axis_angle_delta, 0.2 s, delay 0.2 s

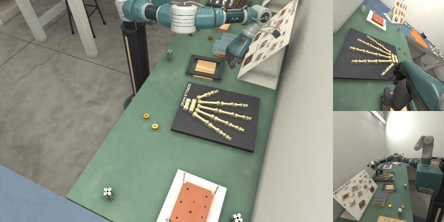R 588 -48 141, 0 1 -100, -14 -99 -1, 12, tips 17 27 107, 17 66 107, 7 43 74, -10 40 66, -21 39 59. Base. Camera 845 -866 877, -38 47 -80, 79 62 -1

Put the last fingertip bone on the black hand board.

done
